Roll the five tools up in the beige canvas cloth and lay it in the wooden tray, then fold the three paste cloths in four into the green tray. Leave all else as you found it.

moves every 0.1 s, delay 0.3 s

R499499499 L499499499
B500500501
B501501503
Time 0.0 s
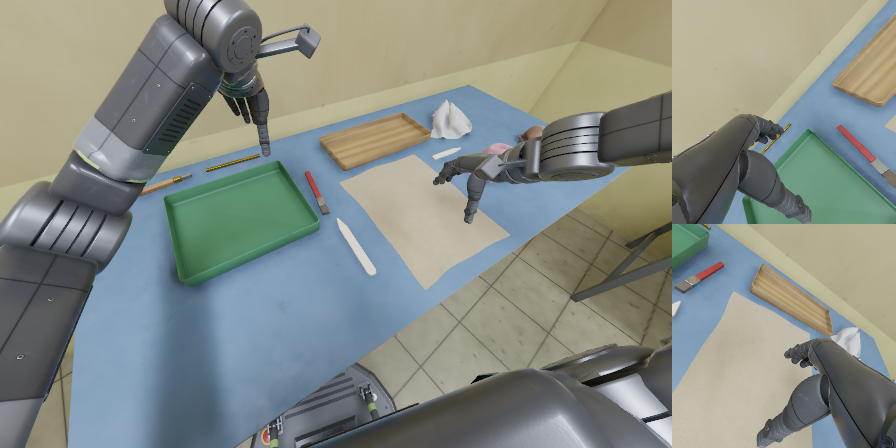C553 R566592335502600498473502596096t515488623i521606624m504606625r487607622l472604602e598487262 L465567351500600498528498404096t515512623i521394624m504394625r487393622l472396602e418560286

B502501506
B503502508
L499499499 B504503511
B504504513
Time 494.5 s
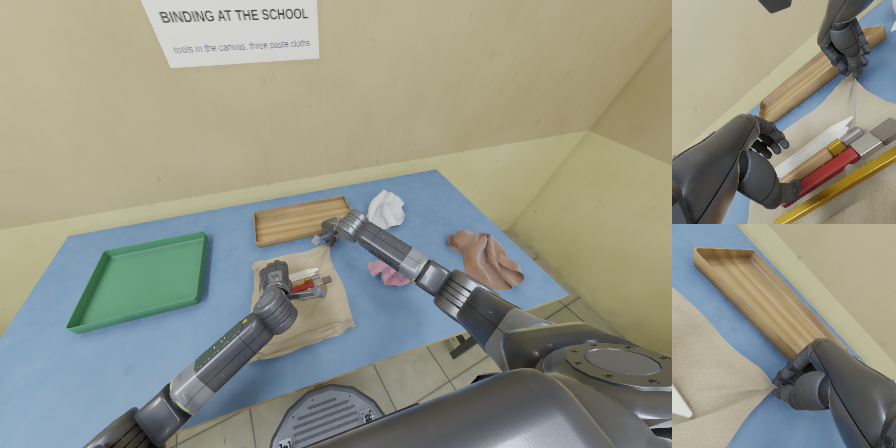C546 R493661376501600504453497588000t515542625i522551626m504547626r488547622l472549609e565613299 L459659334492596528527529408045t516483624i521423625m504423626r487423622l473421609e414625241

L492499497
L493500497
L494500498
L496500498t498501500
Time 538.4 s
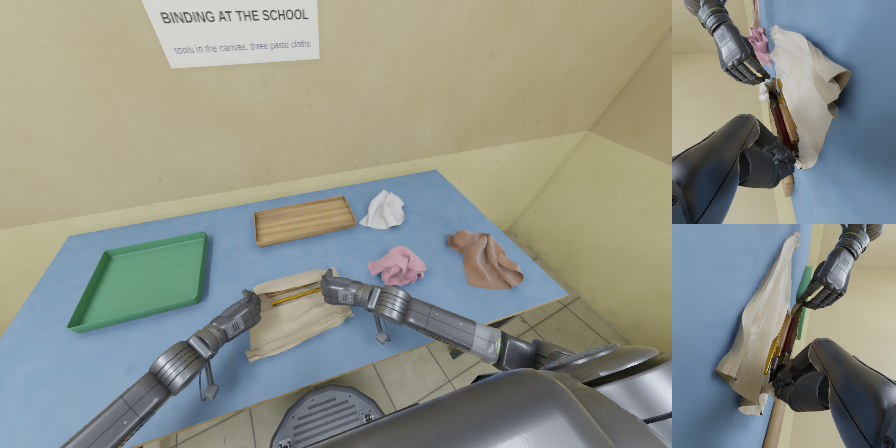C546 R494657334480556580402494479000t513543624i521550625m503546625r488547622l472549610e597618267 L436658317476557578406507466000t515458624i521450626m503453625r487453621l472451609e386612209

hold
Rt501500500i499500500m501504500r500504500l500504500
hold
Rt502510496i499493497m501498498r500501500l500502500
Ri499490496m500495499r500497500l500497500
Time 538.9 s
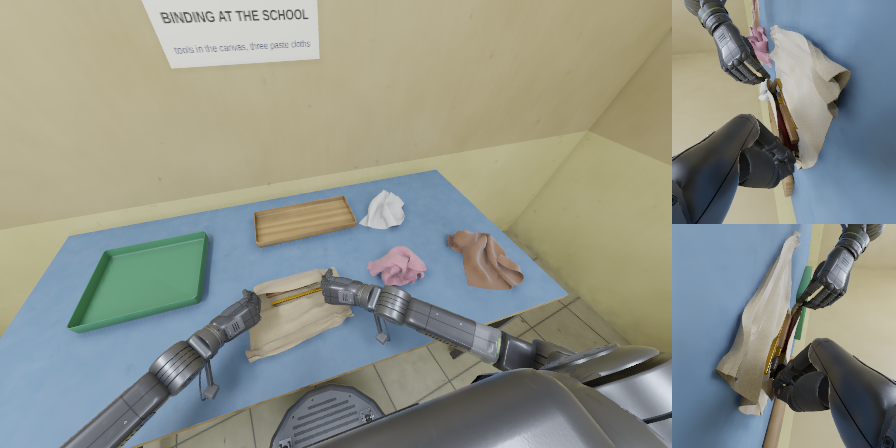C546 R494657334480556580402494480000t514543624i522550625m503546625r488547622l472549610e597618267 L436658317476557578406507466000t515458624i521450626m503453625r487453621l472451609e386612209

hold
hold
Ri499492497
Rt501503499i500498499m501502499r500504500l501504500
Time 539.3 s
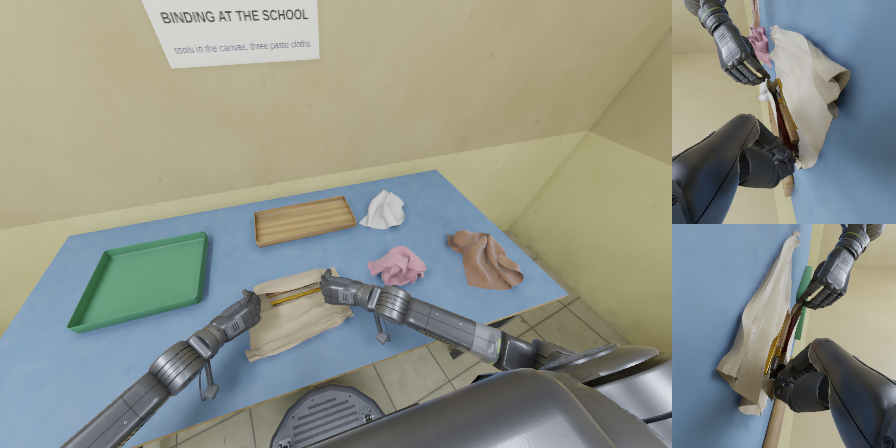C546 R494657334480556580402494480000t514543624i521550625m504548625r488548622l472550610e597618267 L436658317476558578406507466000t515458624i521450626m503453625r487453621l472451609e386612209

hold
Rt501504499
Rt502510497i499492497m500495499r500497500l500499500
Ri499491497m500494499l500496500
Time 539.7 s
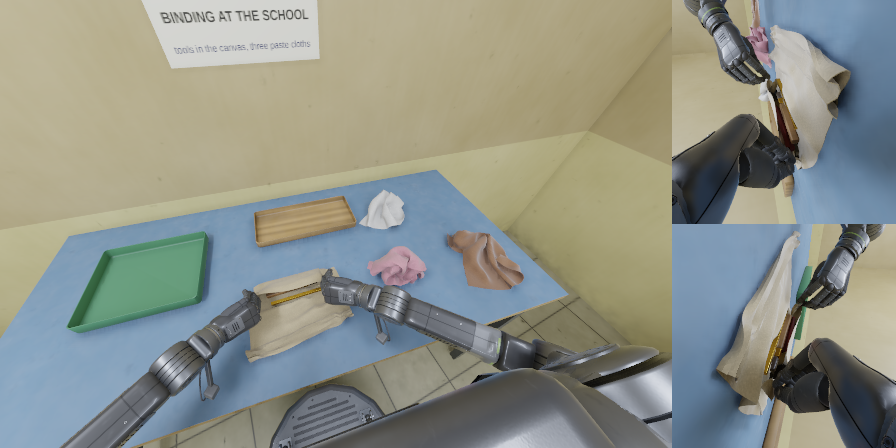C546 R494657334480556580402494479000t514542624i521550626m504548625r488549622l473550609e597618267 L436658317476558578406507466000t515458624i521450626m503453625r487453621l472451609e386612209

hold
hold
hold
Rt501501500i499500500m500503500r500504500l500503500
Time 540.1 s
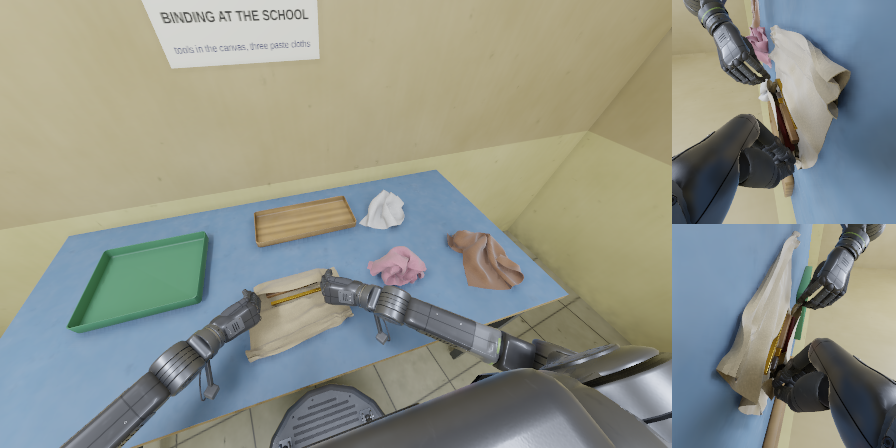C546 R494657334480556580402494479000t514543624i522550626m504547626r488547622l473549610e597618267 L436658317476558578406507466000t515458624i521450626m503453625r487453621l472451609e386612209

Rl500504500
hold
Rt502511496i499491496m500494498r500497500l500498500
hold
Ri499491497
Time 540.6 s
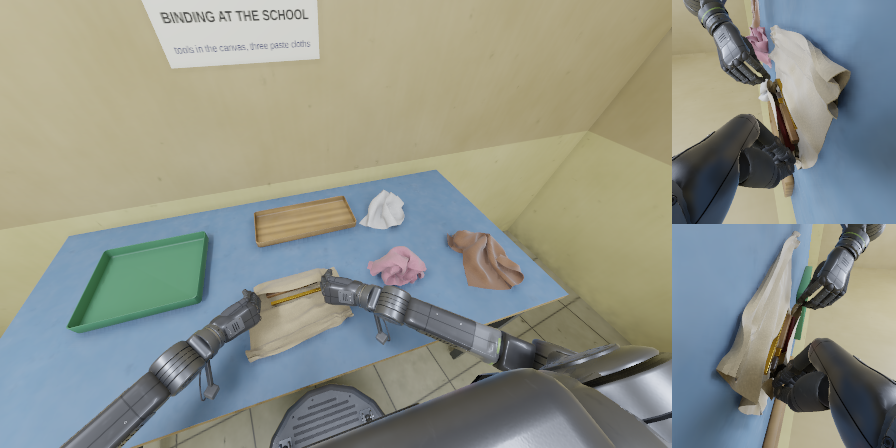C546 R494657334480556580402494480000t514542625i522551626m504549626r488549622l473551609e597618267 L436658317476558578406507466000t515458624i521450626m503453625r487453621l472451609e386612209

hold
hold
hold
hold
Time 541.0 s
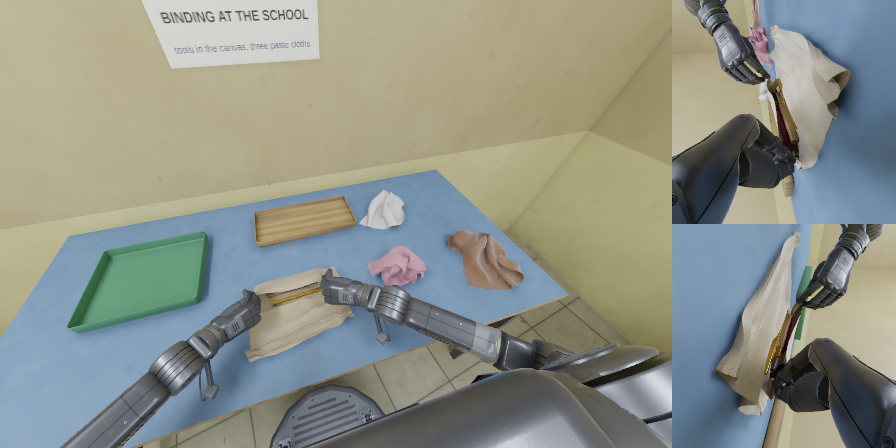C546 R494657334480556580402494479000t514543624i522550625m503547625r488547622l473549610e597618267 L436658317476558578406507466000t515458624i521450626m503453625r487453621l472451609e386612209

hold
Rt501499500i499500500m501504500r500504500l500503500
Rl500504500
Rt501502500m501503500
Rt502511497i499491497m500494499r500498500l500498500
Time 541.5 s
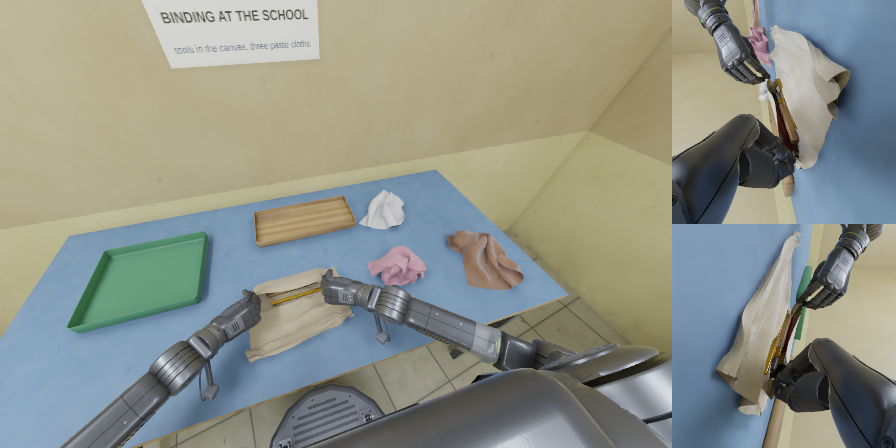C546 R494657334480556580402494479000t514542624i522550626m503547625r488547621l473549609e597618267 L436658317476558578406507466000t515458624i521450626m503453625r487453621l472451609e386612209

Rt502512496
Rm500494498
Rt502510496
hold
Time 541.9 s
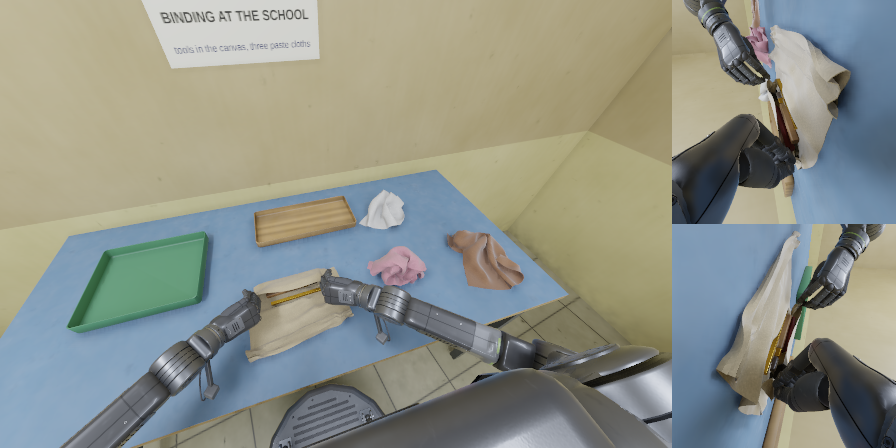C546 R494657334480556580402494479000t514542625i521550626m503548626r488548622l473550610e597618267 L436658317476558578406507466000t515458624i521450626m503453625r487453621l472451609e386612209

hold
Rt501501500i500500499m501503500r500504500l500504500
Rt501502500
Rt502504499i500499499m501501499
Rt502509497i499495499m500498499
Rt502510496i499493498m500497498
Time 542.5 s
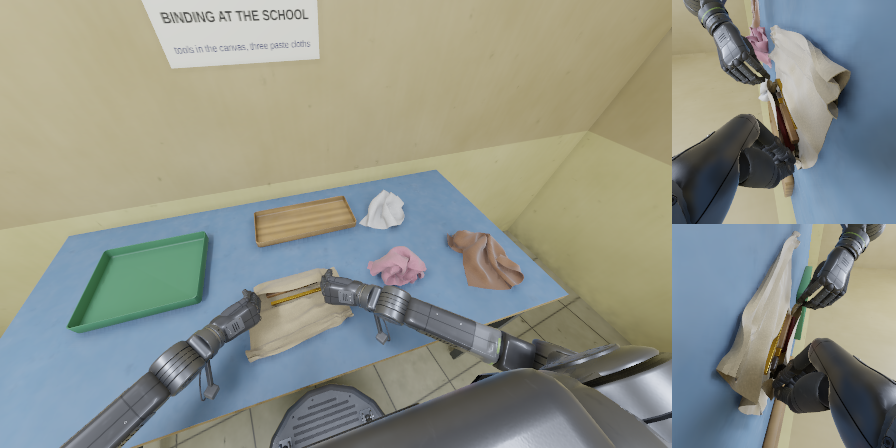C546 R494657334480556580402494480000t514541624i521550625m504549626r488549621l473550609e597618267 L436658317476558578406507466000t515458624i521450626m503453625r487453621l472451609e386612209

Ri499490497m500493499r500496500l500496500
hold
hold
Rm500496498
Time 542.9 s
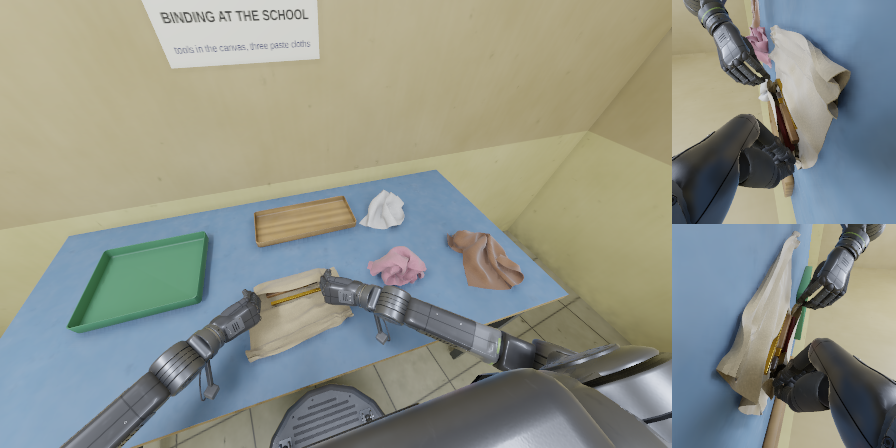C546 R494657334480556580402494479000t514543624i521551626m504549625r488551622l473552609e597618267 L436658317476558578406507466000t515458624i521450626m503453625r487453621l472451609e386612209

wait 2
Rt501500500i499501500m501503499r500504500l500504500
hold
Rt501504499i499499499
Rt502511497i499491497m500494499r500497500l500498500
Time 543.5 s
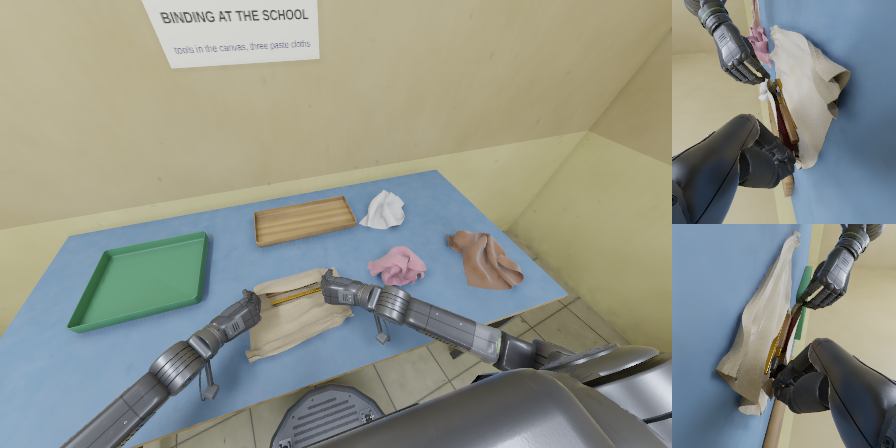C546 R494657334480556580402494479000t514542624i522550625m503548626r488548621l473549609e597618267 L436658317476558578406507466000t515458624i521450626m503453625r487453621l472451609e386612209

hold
Rt502510497l500497500
hold
Rt501500500i500501500m500503499r500504500l500503500
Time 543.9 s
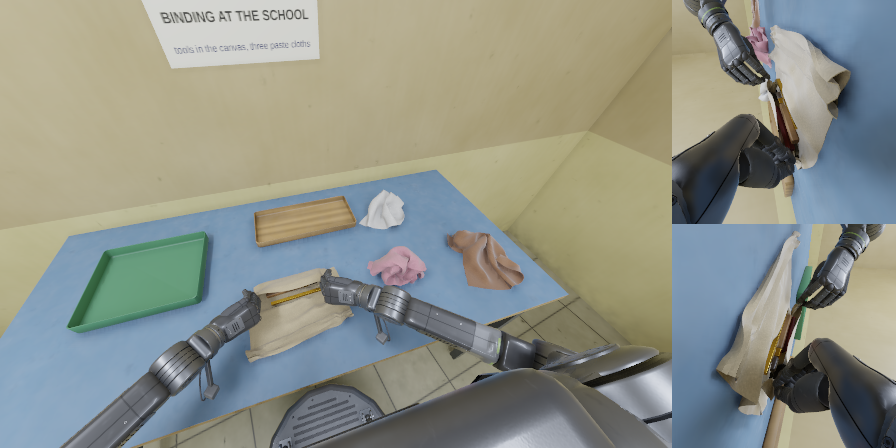C546 R494657334480556580402494480000t514542624i521551626m504549626r488549622l472551609e597618267 L436658317476558578406507466000t515458624i521450626m503453625r487453621l472451609e386612209

hold
hold
R500500500t502506498i500498499m501500499
R500501498t502508497i500498499 L500501498
R501502495 L501502496
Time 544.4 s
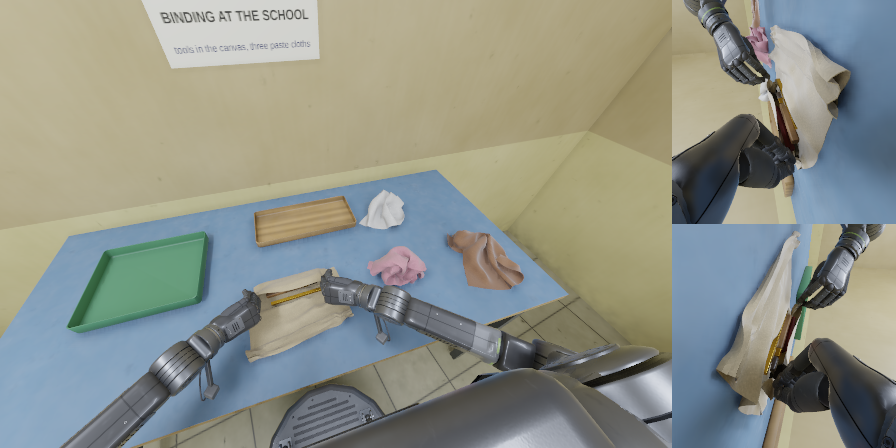C546 R494657334480556580402494480000t514540625i521549625m504550625r488550621l473552609e597618267 L436658317476558578406507466000t515458624i521450626m503453625r487453621l472451609e386612209

R501503494m500499500 L502502495
R501503493t502509498i500498499m500498500 L502503494
R501503494 L502503494
R502503495t502507498i500499499m500499499 L501503495
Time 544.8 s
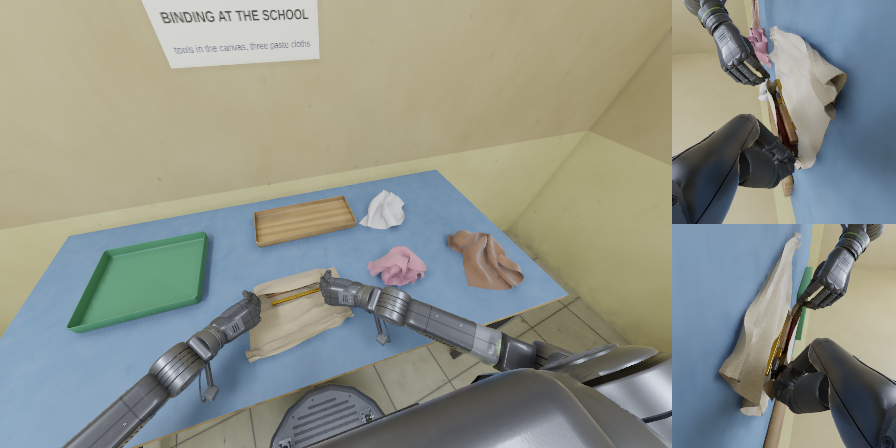C546 R494657332480556580402494479000t514541624i521549625m504550625r488551621l472553609e597618265 L436658316476558578406507466000t515458624i521450626m503453625r487453621l472451609e386612207

R501502497t502503499i500501500m500500499
R501501499 L500501499
Rt502505499i499500500
Rt502507498i500499499m500499500
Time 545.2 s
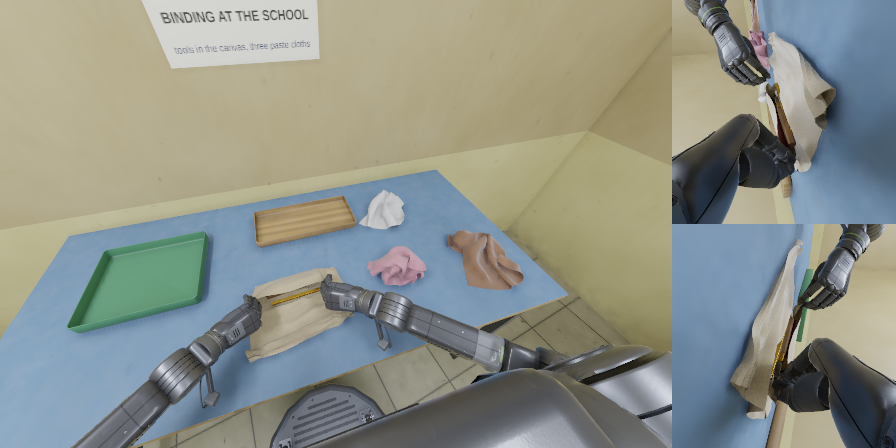C546 R495659330480556580402494480000t513541625i521548625m504550625r488551621l472553609e597618263 L437659314476557578406507466000t515458624i521450626m503453625r487453621l472451609e387612205

Rt502508497
Rt502509497i500497499m500498500
Rt502505499i500499500m500499500
Rt502506498
hold
Ri499498499m500499499
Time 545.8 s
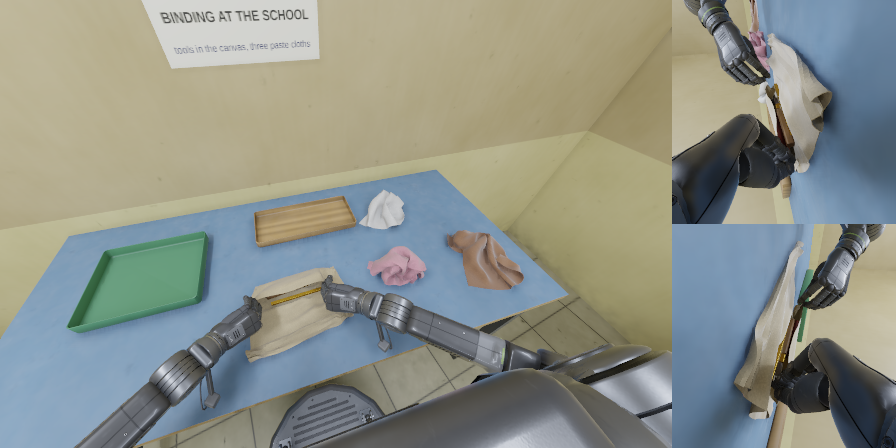C546 R495659330480556580402494480000t513541624i521548625m504550625r488551621l472553609e597618263 L437660314476557578406507466000t515458624i521450626m503453625r487453621l472451609e387612205

Rt502507498i499497498
Rt502508498i499495498m500498499
Rt502510497i499494498
hold
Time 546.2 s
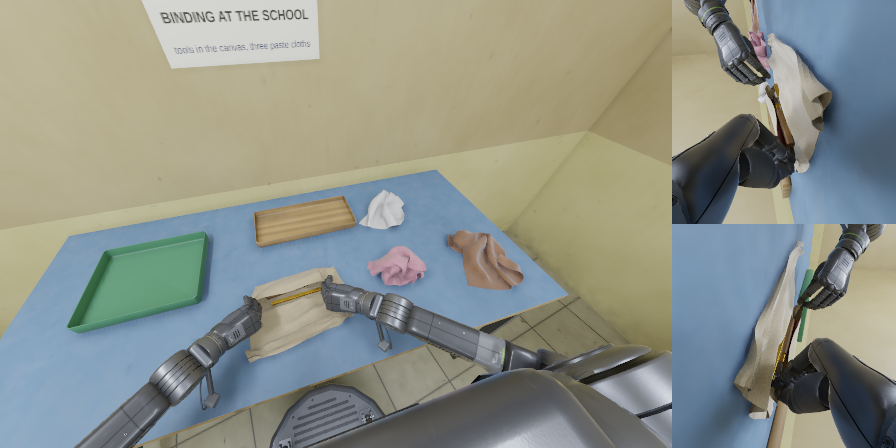C546 R495659330480556580402494480000t514542624i521551626m504550625r488551621l472553609e597618263 L437660314476557578406507466000t515458624i521450626m503453625r487453621l472451609e387612205

Rt502507497i499495498
Rt502506498
hold
Rt502509497i500495498
hold
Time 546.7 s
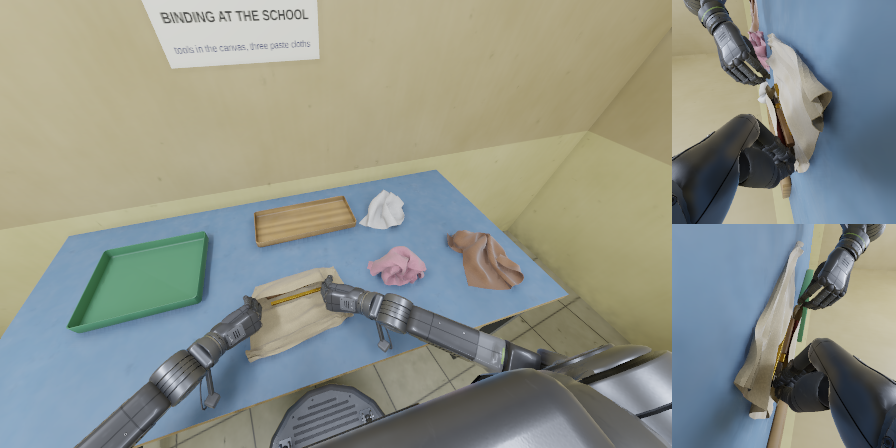C546 R495659330480556580402494480000t513543624i521551626m504550625r488551621l472553609e597618263 L437660314476557578406507466000t515458624i521450626m503453625r487453621l472451609e387612205

hold
hold
hold
Ri499494498
hold
hold
Rt502508498i500495498
hold
Rt502507498
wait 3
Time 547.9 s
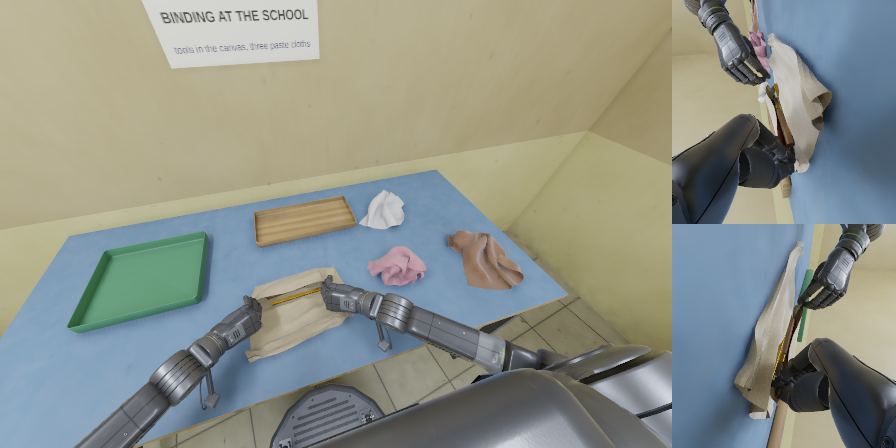C546 R495659330480556580402494480000t514543624i522551626m504550625r488551621l472553609e597618263 L437660314476557578406507466000t515458624i521450626m503453625r487453621l472451609e387612205

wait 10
Rt502502498i499499499m500502499r499503500l500503500 Lt501494498i499502499m501499499r500496501l499496500
Rt502493500i500508501m500508501r499509501l498509500 Lt500504499i500493500m500490500r500492500l499490501
Rt501487500i500513501m500510500r500513500l500514500 Lt500513500i500488501m500486500r499481502l499485500
Rt501486501i500513500m500513500r500511500l500511500 Lt500515500i500488500m500487500r500485501l500487500
Rr500507500l501507500 Lt500511501i500490500m500490500r501489500l501494499
Rm500505500r500503500 Lr501497499l501494500
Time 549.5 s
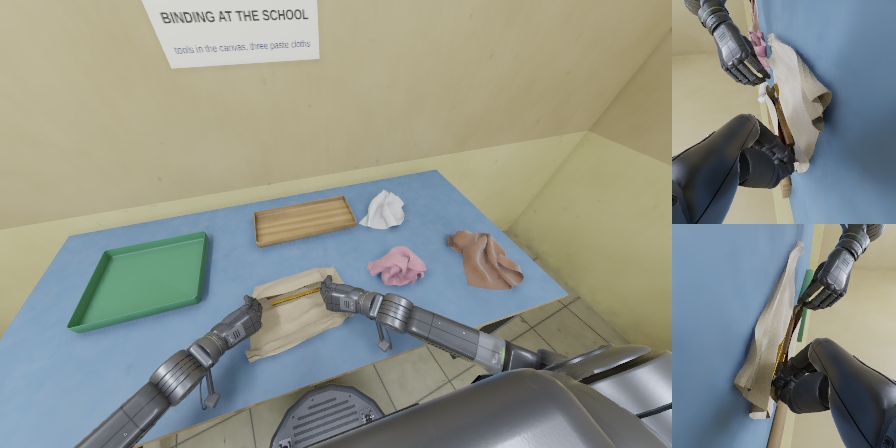C546 R495659330480556580402494480000t514542624i521552626m504553625r487554622l472556609e597618263 L437660314476557578406507466000t515458624i521448626m504450625r487450622l472448610e387612205

Lt500501500l501496500
Rl500501500
hold
hold
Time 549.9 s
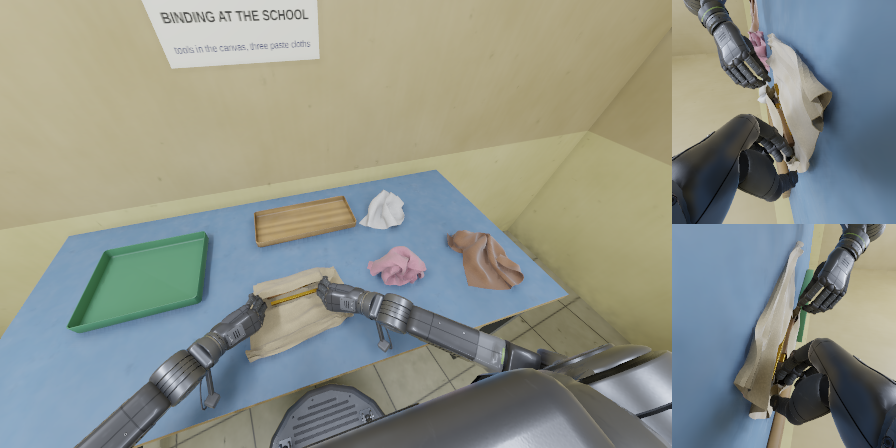C546 R495659330480556580402494480021t515529624i521565626m504565625r487565622l472567609e597618263 L437660314476557578406507466021t515472625i521435626m504436625r487434622l472435609e387612205

hold
R502494499496501501500t500496500i500505500m500505500r500505500l500505500 L499493499497498497500t500504500i500496500m500495500r500495500l500496500
R503488498492503502500t500491500i500509500m500509500r500509500l500509500 L498487496494496494500t500509500i500491500m500491500r500491500l500491500
R505483497488506503500 L498482493491493490500
R505483495485509504500 L499483490490491488500
R505486495484511505500 L501485490490488487500
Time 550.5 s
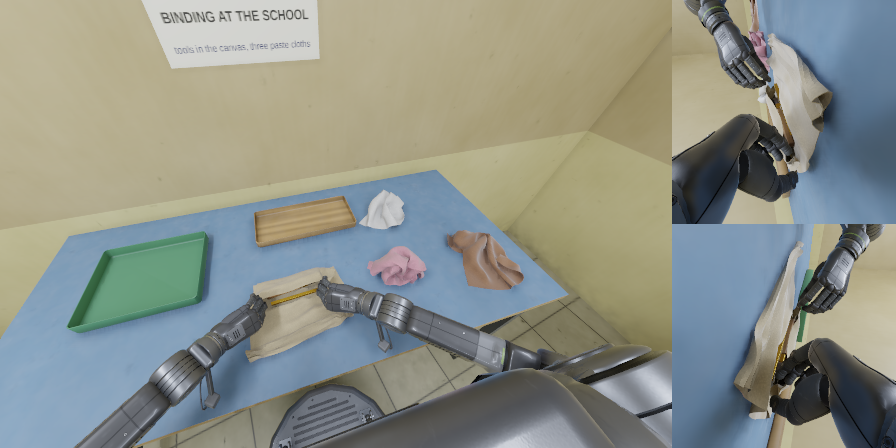C546 R495657330480558579402493480026t515526625i521568626m504568625r487568622l472570609e598617263 L436658313476560576407509464026t515474624i521433626m504432625r487432622l473430609e386611205

R503489495485513506500 L503489490490487487500
R503492495485513505500 L504492492491486487500
R503492495485513505500 L503492493491486487500
R503492496485513505500 L503493492491485487500
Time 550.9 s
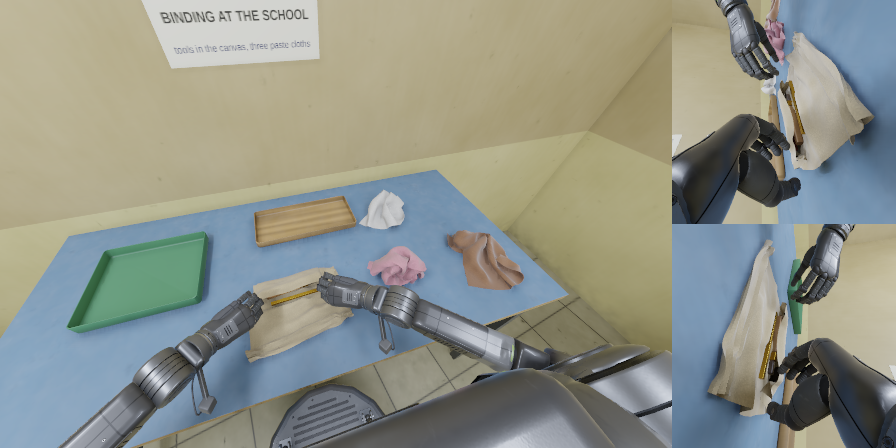C546 R497652328484570569401486492040t515519624i521574626m504574625r487575622l472577609e599618262 L436653309477571566413516453040t515481624i521426626m504426625r487426622l473423609e386610203

R502492497486513505500 L503492492491486487500
R502492497486513505500 L503493492491486487500
R502494496486513505500 L503493492491486488500
R502495496486514505500 L503494492490485489500
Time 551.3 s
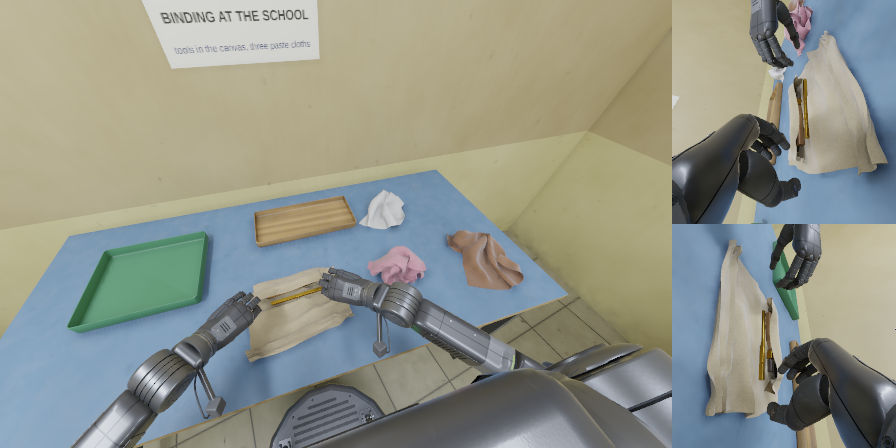C546 R499649325490584554404478517040t515519624i521574626m504574625r487575622l472577609e594622256 L438651304481584550430524433040t515481624i521426626m504426625r487425622l473423609e393616197

R502496496486515503500 L504495492490484490500
R502498496487515501500 L504498491490483491500
R501500496487516500500 L505501491490483493500
R501502495488516499500 L505503492489483494500
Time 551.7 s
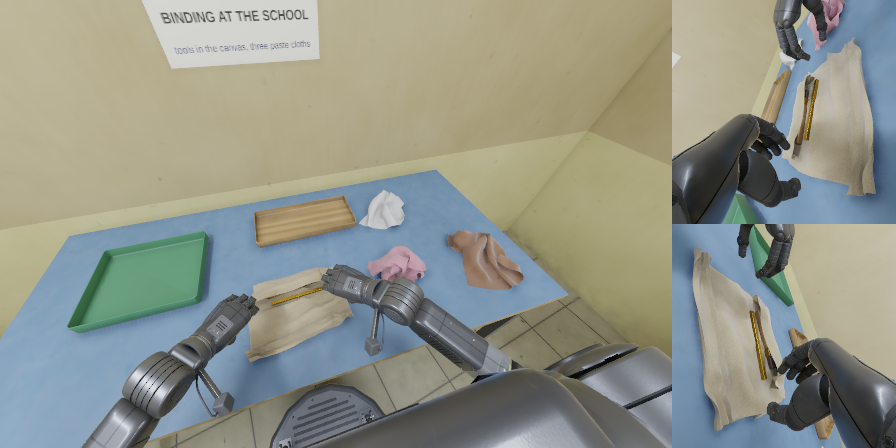C546 R500647323493592539411477538040t515519624i521574626m504574625r487575622l472577609e588626252 L440648300487592536449525417040t515481624i521426626m504426625r487425622l473423609e401621195

R500502495488516499500 L506503492489483494500
R501502495488516499500 L506502492489483494500
R501501495488516499500 L506502491489483494500
R502502495488516499500 L505502492489483495500
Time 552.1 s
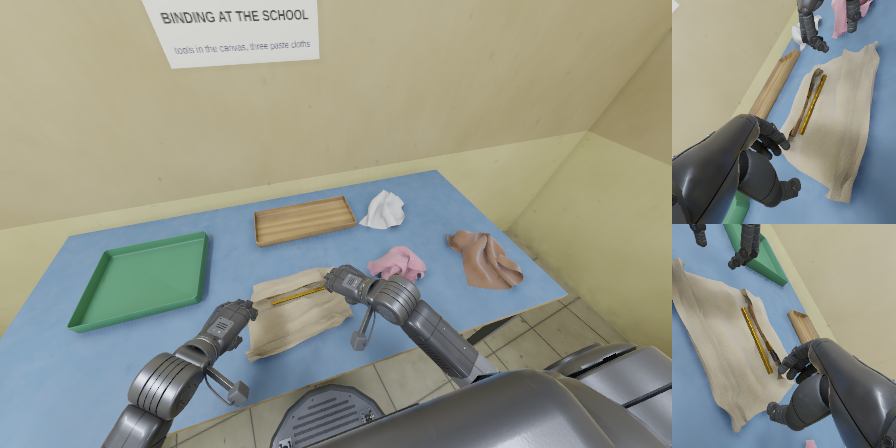C546 R500648321498597525420484557040t515519624i521574626m504574625r487575622l472577609e580630249 L442649296489597522469518406040t515481624i521426626m504426625r487425622l473423609e410625195

R502502495488515499500e480506502 L505503491489483495500
R501503496489514499500e488503508 L505502492490484495500
R501502497490512499500e491502509 L504501493492487496500
R501501498493509499500e494500507 L502500496494490497500
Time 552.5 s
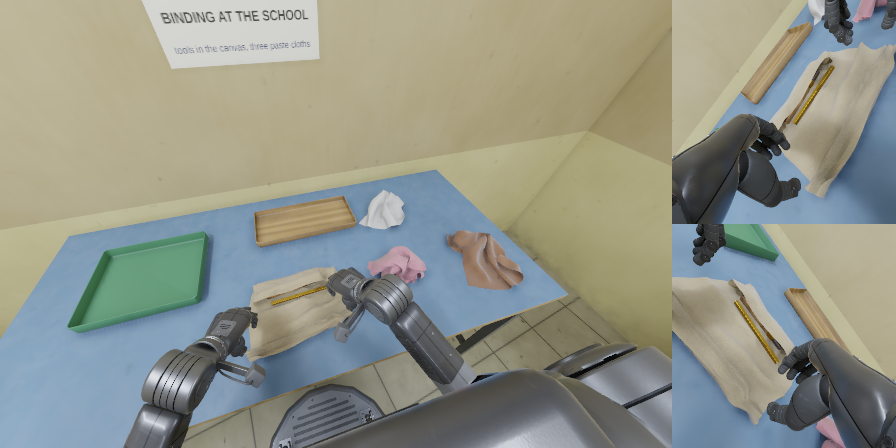C546 R502649318503600509434495575040t515519624i521574626m504574625r487575622l472577609e570633246 L445650291495600505493505400040t515481624i521426626m504426625r487425622l473423609e423630196

R501501498495506499500e498500505 L501500497496494498500
L500500499498497499500
R500500501499501500500 L500500500499499500500
R499500501 L500500501
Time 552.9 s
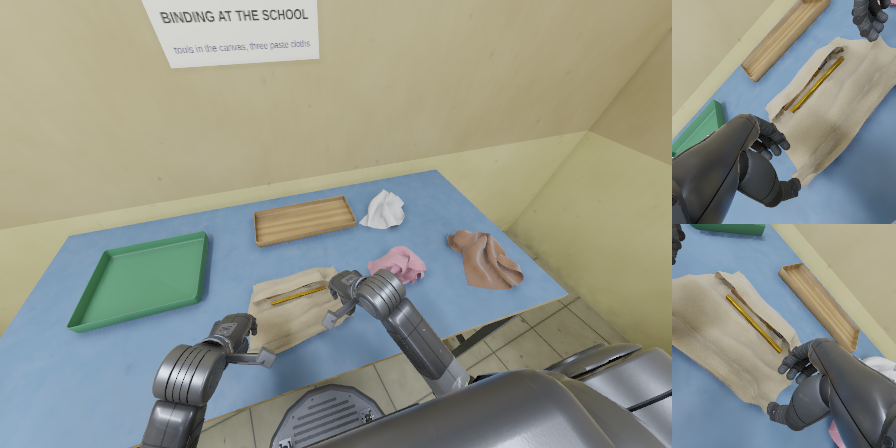C546 R502650316504600494449507586040t515519624i521574626m504574625r487575622l472577609e566634249 L447650287501600493513493401040t515481624i521426626m504426625r487425622l473423609e432633199

hold
hold
hold
hold
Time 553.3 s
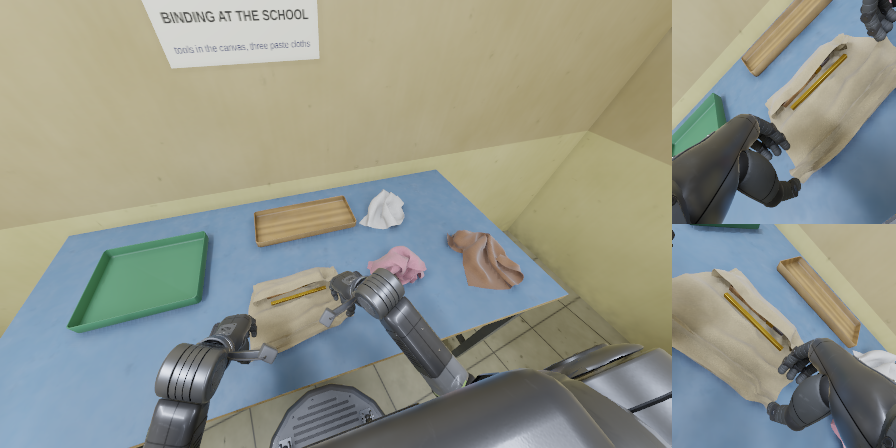C546 R502650315504600492450509586040t515519624i521574626m504574625r487575622l472577609e566634249 L447650287502600492515491401040t515481624i521426626m504426625r487425622l473423609e433633199

L499500502
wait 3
R502507502502501500500t500504500i500497500m500497500r500497500l500498500 L499507500502499501500t500497500i500504500m500503500r500503500l500502500
R504514502505502501500t500506500i500494500m500495500r500495500l500492500 L499514500505498501500t500495500i500506500m500505500r500506500l500507500
R505519501506503501500r500495500l500490500 L499520500506498501500t500495500i500506500l500510500
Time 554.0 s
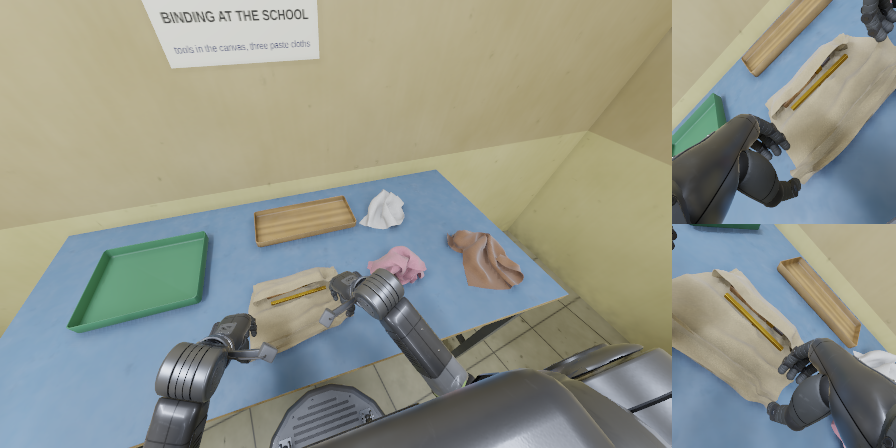C546 R502650315504600492450509586040t515519624i521574626m504574625r487575622l472577609e566634249 L447650287502600492515491401040t515481624i521426626m504426625r487425622l473423609e433633199

R504519500505502502500t500505500i500494500m500495500r500495500l500495500 L499519500505498501500t500495500i500507500m500505500r500506500l500504500
R502520501503501501500t500504500i500495500m500495500r500495500l501497500 L499520501503498501500t500496500m500505500r500505500l500504500
R501519502t500502500i500498500m500498500r500496500 L499519502502499501500t500496500m500505500
R500512502501501500500t500505499i500497499m500499500 L499513502t500501500m501500500
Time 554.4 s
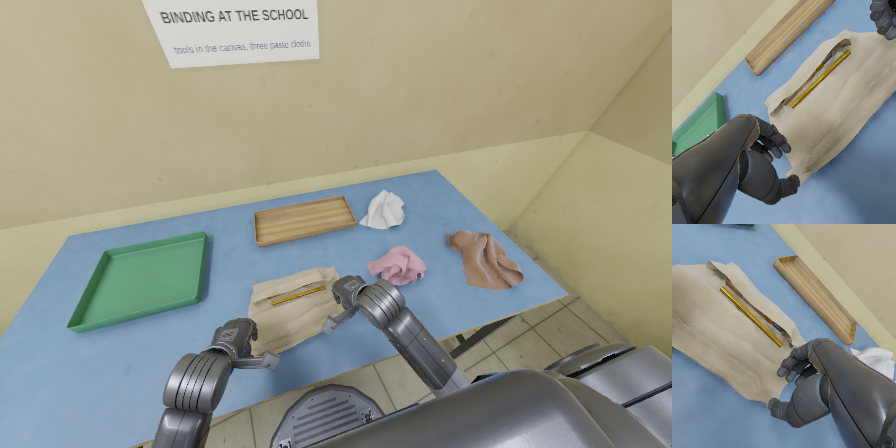C546 R504656316502600499453502588028t515525624i521568626m504569625r487569622l472568609e570633243 L447657288500600498517498402029t515476624i521432626m504431625r487432622l472431610e433631193

Rt500502500i500499500m500498500 Lt500495499i500505499m500501500r500506500l500507500
R499501500t500503500i500498500m500499500r500495500l500495500 Lt500498500i500500499r500500499l500500499
Rt500506498i500496499m500498499 Lt500497499i500502499r500504500l500503500
Rt500499500i499500500m500499500r500501500l500501500 Lt500494499i500503499m500502499r500504500l500503500
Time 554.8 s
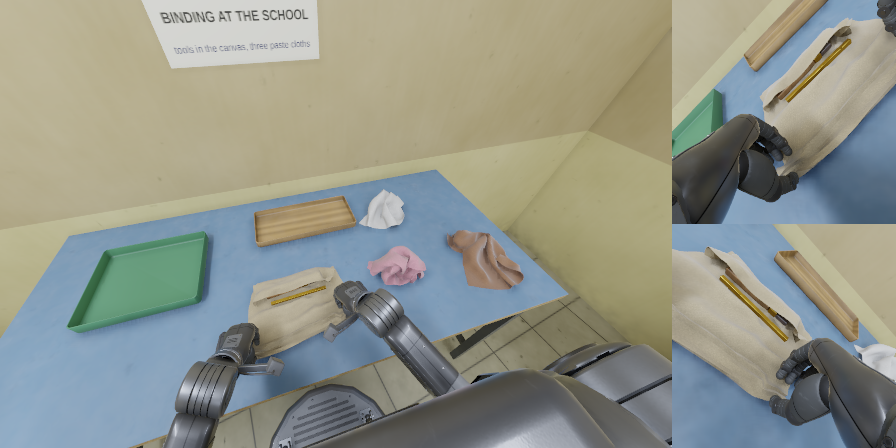C546 R504662316502600500454501589021t515529624i521564625m504566625r487565622l473567609e571632240 L446662288499600500518500402023t515473624i521436626m504434625r487436622l472434610e433630190

Rt500498500i500501500r500503500 Lt500500501i500498500m500501500r500498500l500498500
Lt500501501i500497501
hold
hold
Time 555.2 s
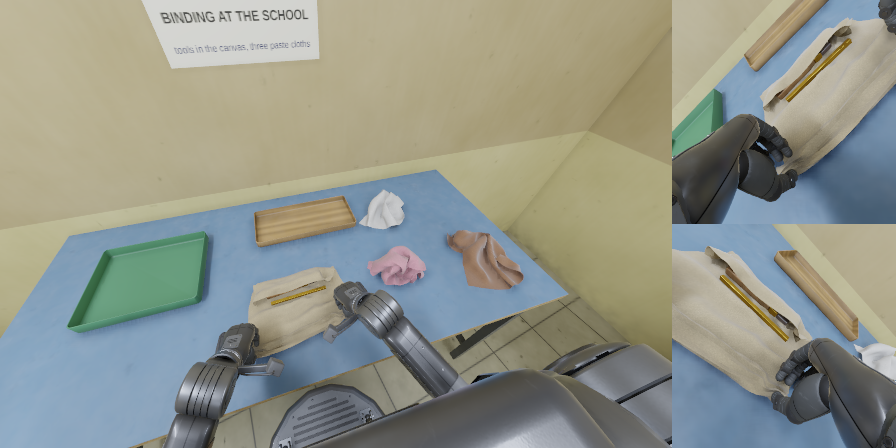C546 R504662316502600501454500589018t515531624i521563625m504564625r487564622l473566610e571632240 L446662288499600500518500402015t515468624i521439624m504436625r487440622l472438609e433630190

hold
hold
hold
hold
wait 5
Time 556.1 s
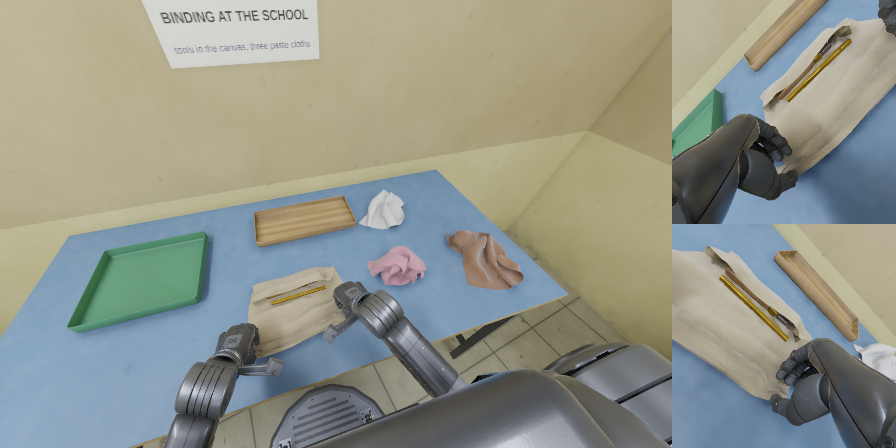C546 R504662316502600501454500589020t515529624i521564625m504564625r487565622l473567610e571632240 L446662288499600500518500402020t515470624i521435626m504436625r487435621l472433609e433630190

hold
R499500502
hold
L499501501
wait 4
